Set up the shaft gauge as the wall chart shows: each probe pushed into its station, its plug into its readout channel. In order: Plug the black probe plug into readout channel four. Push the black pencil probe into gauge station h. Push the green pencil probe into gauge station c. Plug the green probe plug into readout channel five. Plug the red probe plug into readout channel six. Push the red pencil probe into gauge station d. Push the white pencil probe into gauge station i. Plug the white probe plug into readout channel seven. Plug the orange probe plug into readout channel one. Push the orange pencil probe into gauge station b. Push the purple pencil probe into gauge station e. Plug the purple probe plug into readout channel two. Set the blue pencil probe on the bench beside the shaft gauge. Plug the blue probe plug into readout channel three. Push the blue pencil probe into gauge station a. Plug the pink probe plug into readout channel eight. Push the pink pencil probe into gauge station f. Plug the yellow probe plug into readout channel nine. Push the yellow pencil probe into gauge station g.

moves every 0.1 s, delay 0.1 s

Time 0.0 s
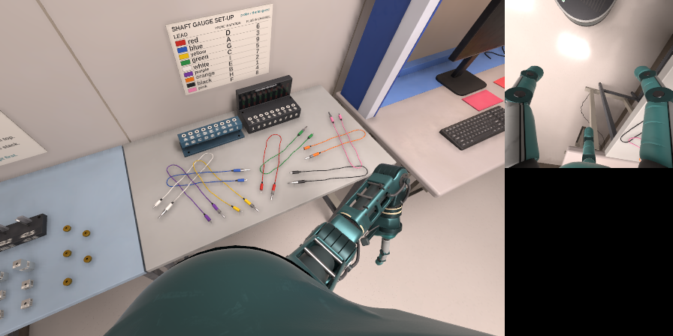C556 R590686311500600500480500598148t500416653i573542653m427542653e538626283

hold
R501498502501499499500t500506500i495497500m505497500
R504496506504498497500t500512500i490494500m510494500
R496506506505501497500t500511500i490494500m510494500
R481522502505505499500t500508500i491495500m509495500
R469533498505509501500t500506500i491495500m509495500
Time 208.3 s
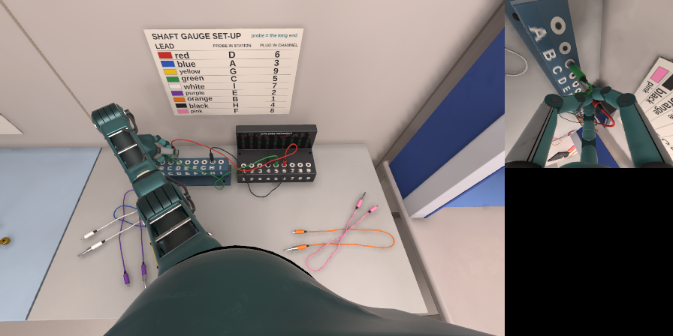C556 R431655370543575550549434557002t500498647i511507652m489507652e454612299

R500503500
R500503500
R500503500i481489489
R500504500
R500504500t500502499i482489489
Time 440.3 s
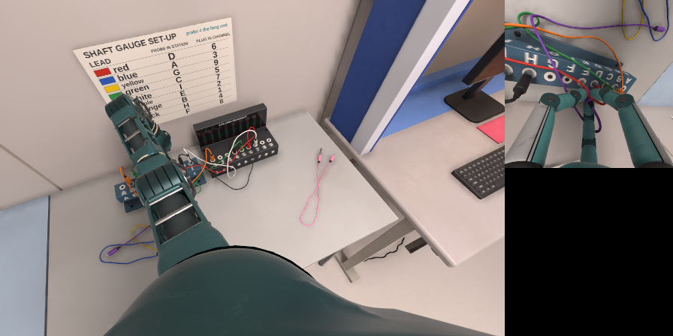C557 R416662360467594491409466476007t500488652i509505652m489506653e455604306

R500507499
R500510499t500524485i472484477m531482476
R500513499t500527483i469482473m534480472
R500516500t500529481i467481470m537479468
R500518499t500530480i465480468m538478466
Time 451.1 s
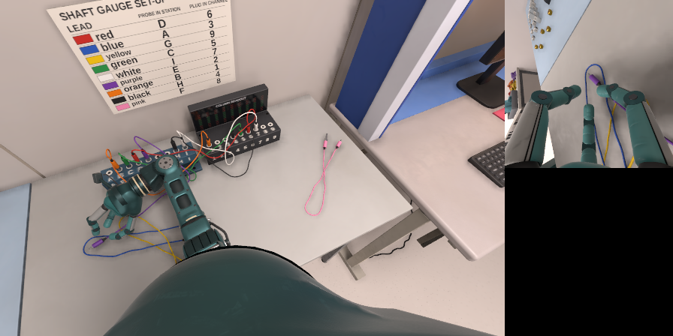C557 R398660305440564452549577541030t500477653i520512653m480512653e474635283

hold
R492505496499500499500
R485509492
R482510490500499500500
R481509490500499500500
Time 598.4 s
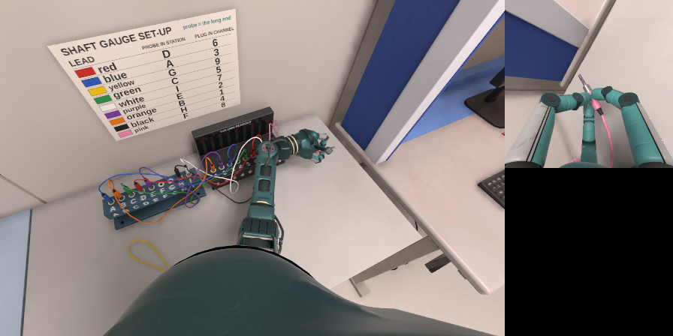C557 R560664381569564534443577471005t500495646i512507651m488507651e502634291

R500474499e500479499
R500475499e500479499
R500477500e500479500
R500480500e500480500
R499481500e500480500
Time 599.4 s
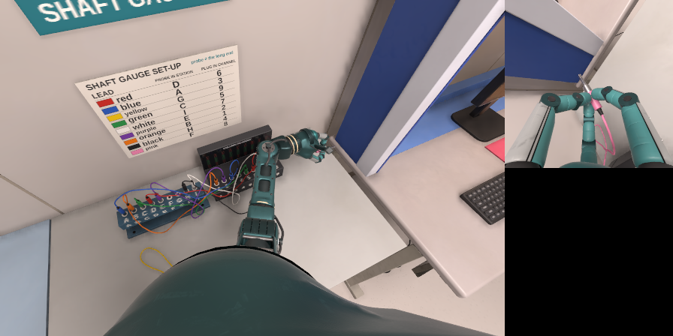C556 R560664381569564534443577471005t500495646i512507651m488507651e502634291

hold
hold
hold
hold
B495500500
B483500500
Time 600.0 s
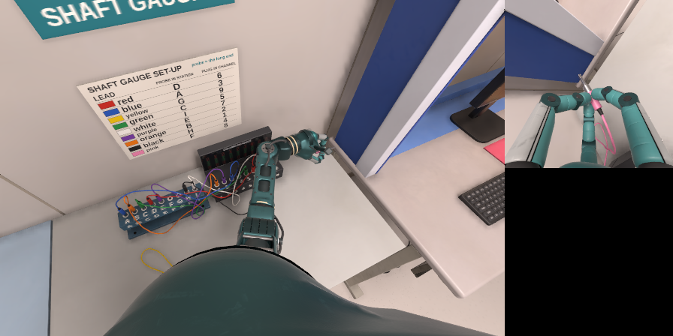C557 R560664381569564534443577471005t500495646i512507651m488507651e502634290

B468500500
B459500500
B461500500
B473500500
hold
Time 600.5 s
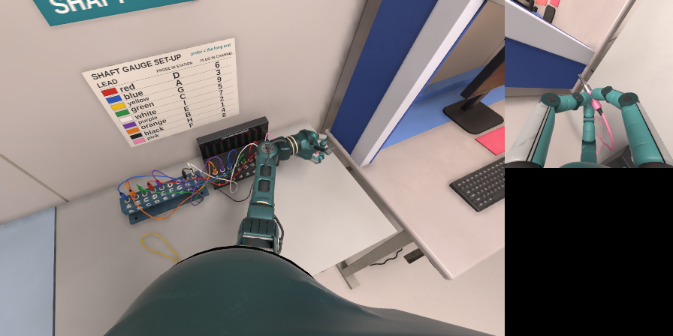C556 R559664382569564534442577472005t500495646i512507651m488507651e502634292

hold
hold
hold
hold
hold
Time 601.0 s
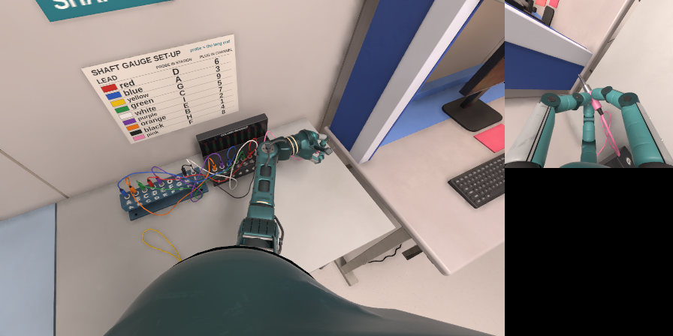C557 R560665380569564534443577471005t500495646i512507651m488507651e503634289

hold
hold
hold
hold
hold
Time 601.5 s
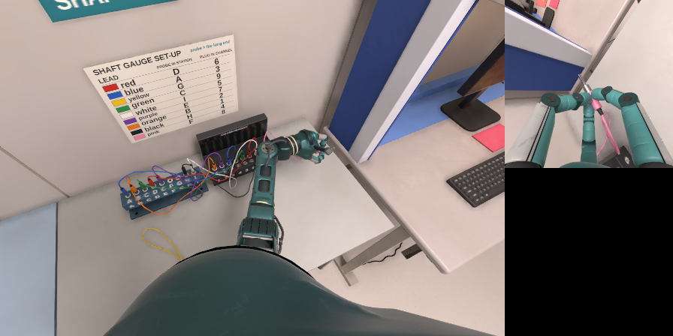C557 R560665380569564534443577471005t500495646i512507651m488507651e502634290

hold
hold
hold
hold
R490501498500500502500
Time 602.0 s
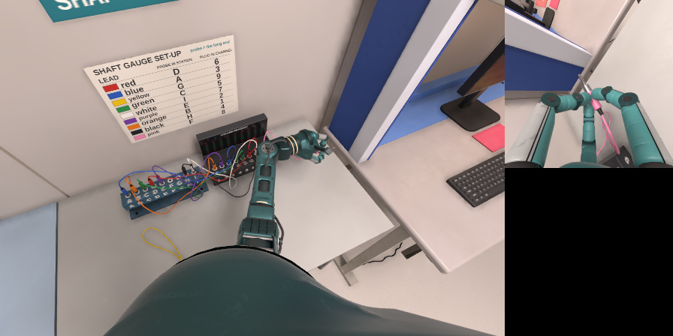C556 R560664381569564534443577471005t500495646i512507651m488507651e502634291

R479500493501501505500
R467498489502501509500
R458497487502500511500
R453496485501499513500
R451495483500499515500
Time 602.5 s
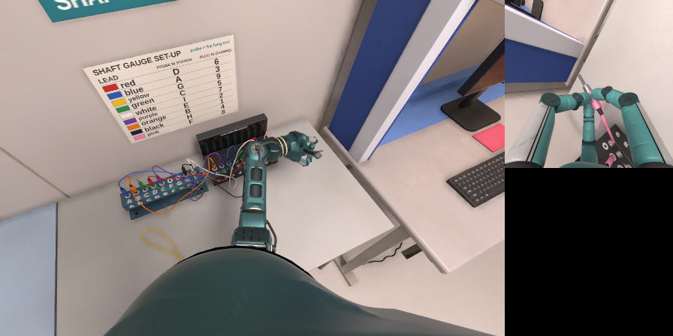C556 R543664376559572536432569473005t500495646i512507651m488507651e496638284

R451494482500499516500
R451493480500499516500
R451493478500498516500
R451493477499498517500
R452493477499498517500
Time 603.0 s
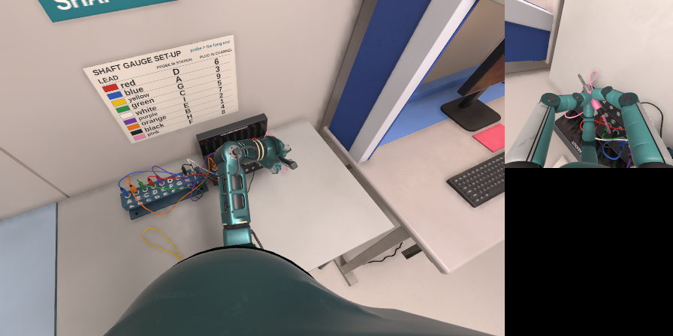C556 R516661365534586538416546471005t500495646i512507651m488507651e491642276

R452493477499498517500
R453492477499497518500
R453489477499496518500
R453486479500496518500
R452485481501495518500
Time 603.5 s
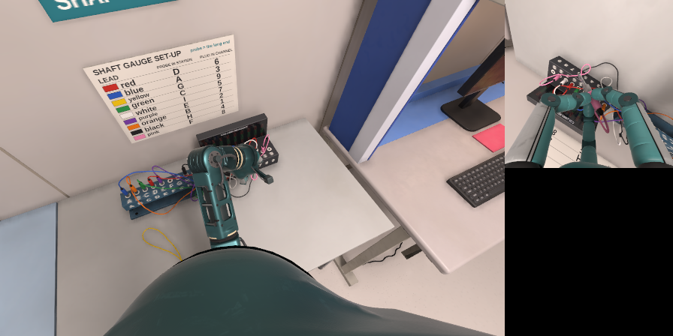C557 R489656352503592538408517466005t500495646i512507651m488507651e487643272

R451485485501495518500
R451486490500495518500
R450488497499495519500
R449492505497496519500
R451497512494498518500
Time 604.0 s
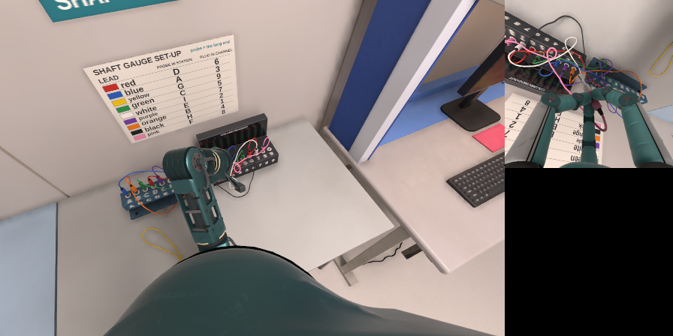C556 R461649347469587538410487458005t500495646i512507651m488507651e482641275

R454501516491500517500
R458503519489501516500t500501500i485491491m515491491
R462504520488503515500
R467505520487505514500
R471506518486505513500t500501500
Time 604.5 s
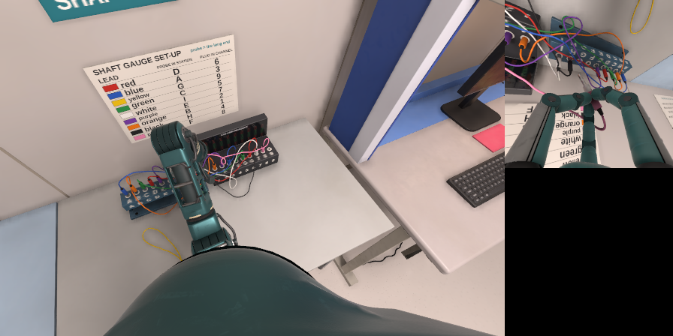C557 R437650355445580523418454465004t500496646i512507651m488507651e476633288

R477509516487505511500
R482513513489505509500
R489517508493504506500t500501500i484491491
R495519504497503503500m516491491
R498516501499502501500
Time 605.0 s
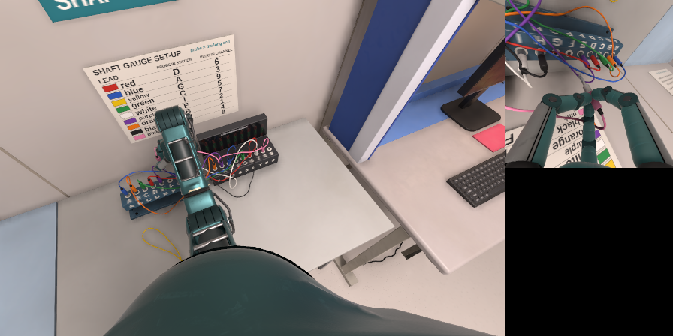C557 R426656361434574512425436481004t500496646i512507651m488507651e475628294

R500511500t500502499
R500505500500500500500
hold
hold
hold
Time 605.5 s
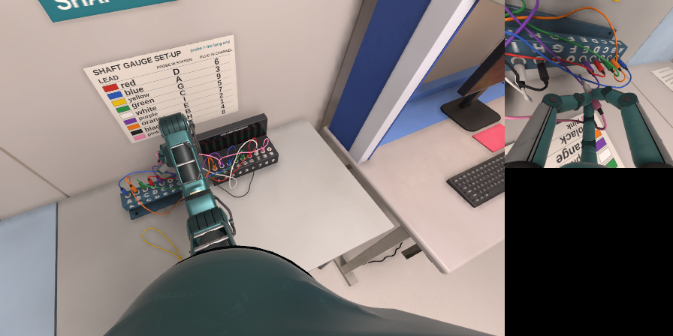C557 R426661361433574512426435483004t500497647i512507651m488507651e475629294

hold
hold
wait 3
R500502501
R499503503
R499506503
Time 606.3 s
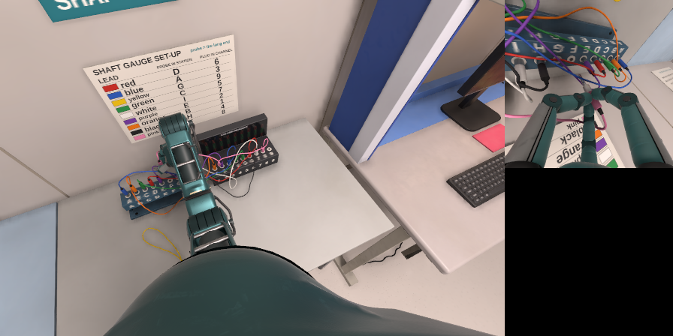C556 R425661362433574512426435483004t500497647i512507651m488507651e475628294

R499510502
R500513500
R501513499
R501512497
R501510497
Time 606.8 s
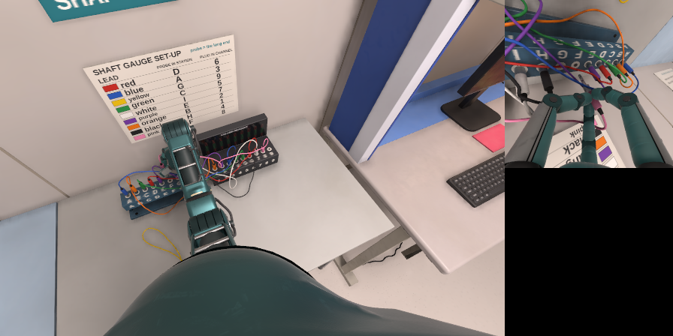C557 R426668362433574512426435483004t500497646i512507651m488507651e476630293

R501507497
R501504498
hold
hold
hold
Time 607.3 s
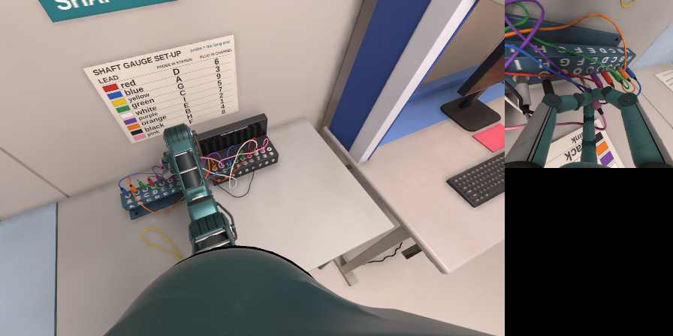C557 R426670361433574512426435483004t500497646i512507651m488507651e476631291

hold
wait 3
R500501500499500501500
R501502500
R501503500
R500503500
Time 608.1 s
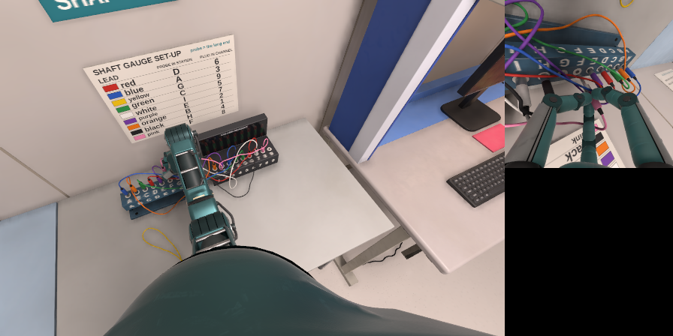C557 R426670361433573512426435484004t500497646i512507651m488507651e477631292

R500503500
R500503500
R500504500
R500503500
R500502500
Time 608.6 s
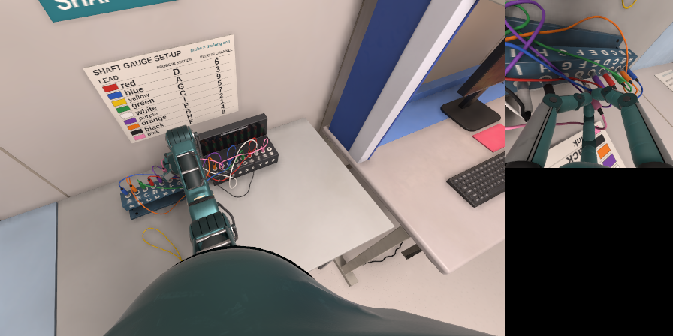C556 R426672361433573512426435484004t500497646i512507651m488507651e477631291

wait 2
Ri483490490
hold
R500500500
hold
R500502500
R500504500
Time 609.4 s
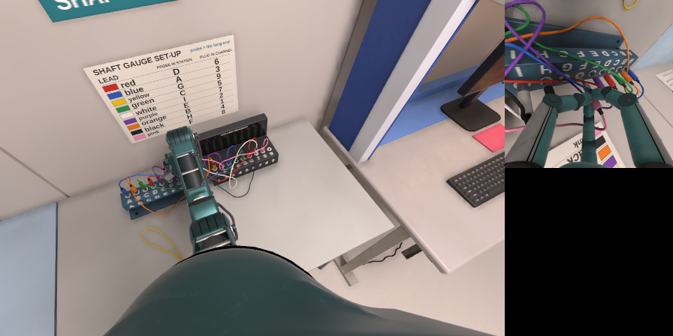C556 R426673361433573512426435484004t500497646i512507652m488507651e477631291

R500506500
R500506500
hold
hold
R500502500
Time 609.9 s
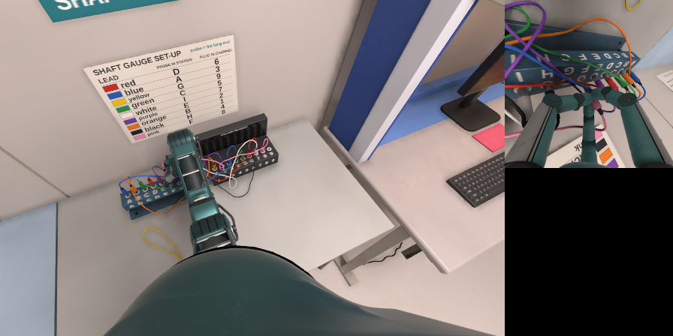C556 R426675361433573512426435483003t500497646i512507652m488507651e477631291

hold
hold
R500501500i484491490
R500500500499500499500t500497501i489493493m511493494
R499498500497500495500t500489504i498499498m502499499
R497496501495501490500t500484506i505503501m495503501
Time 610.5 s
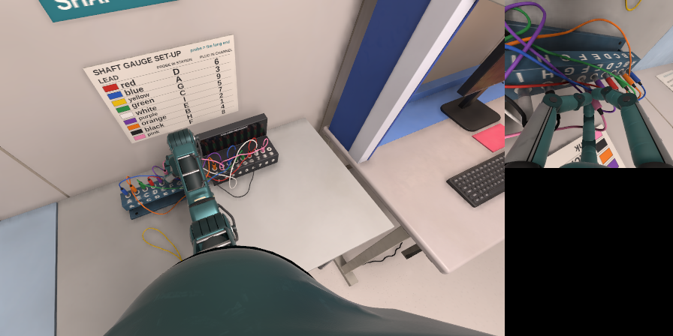C556 R426675361434574511425435484005t500495647i512507652m488507651e476630292

R496495501494501487500t500486505i506504501m494504502
R496494500494501487500i506504501m494503501
R496494500494501487500i503502501m495503501
R495494500494501487500i501501500
R494494500494501487500
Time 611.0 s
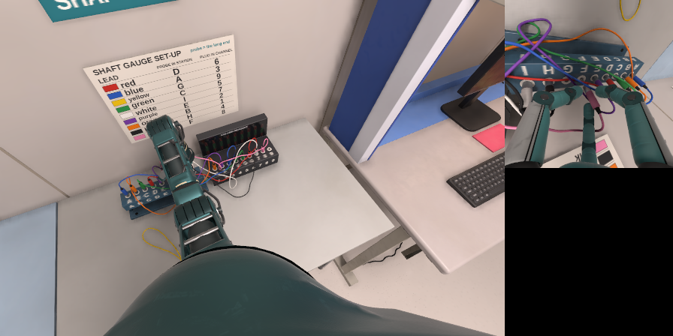C556 R425672361453588503412453492026t500479653i518511653m481511653e466619300

R494495500495501488500
R496497501497501492500m500500499
Rm501500500
R500499500
hold
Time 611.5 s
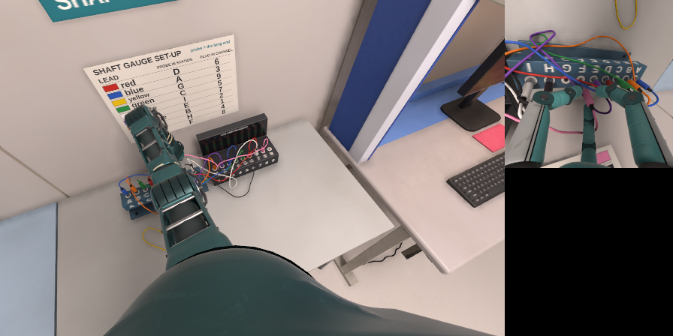C556 R423671361466594498406466496026t500479653i518511652m481511652e460611304

hold
hold
hold
R498500502t500506500i496498500
R497500503
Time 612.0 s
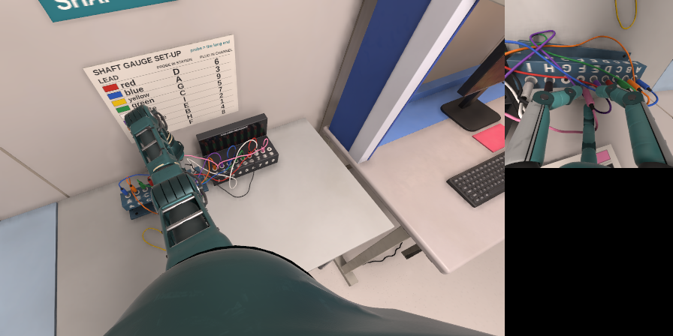C556 R423671361466594498406466496024t500480653i518510652m482511653e460610305

Rt500506500i496497500m501500500
Rt500506500i495497500
Rt500506500i495497500
Ri495497499m499501500
Rt500500499i494497499
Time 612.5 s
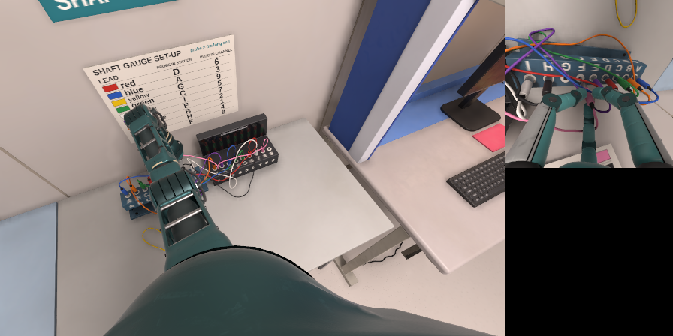C556 R423671361466594498406466496013t500488654i512507653m483510652e460609305

Ri495497499
Rt500500499i495497500
Rt500502499i498499499
Rt500513494i484491490m514492493
Rt500524486i471484477m527484482
Rt500530479i464479465m535480471
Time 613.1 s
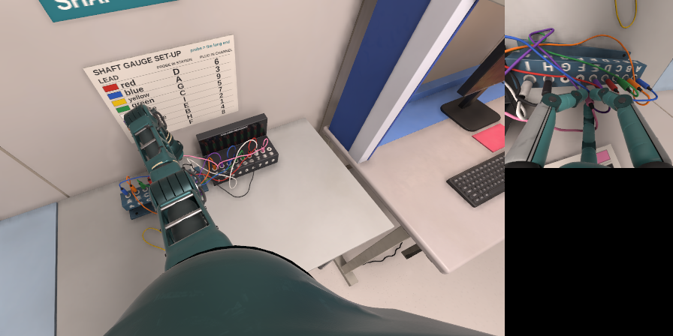C556 R423671361466594498406466496007t500491652i508505653m485509651e460609305

hold
hold
hold
R502499499
R504500495
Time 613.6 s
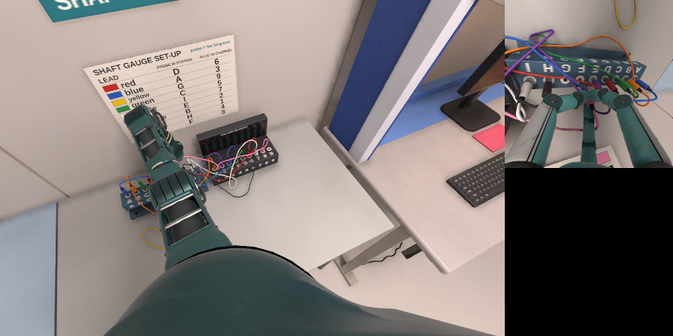C556 R423671361466594498406466496005t500494650i507504652m484509651e460610305

R504503496
R502507498t500523484i468482470m533481475
R501509499t500517489i473485478m528484481
R501513499t500520487i471483474m531482477
R501516500t500522484i468481469m534480473
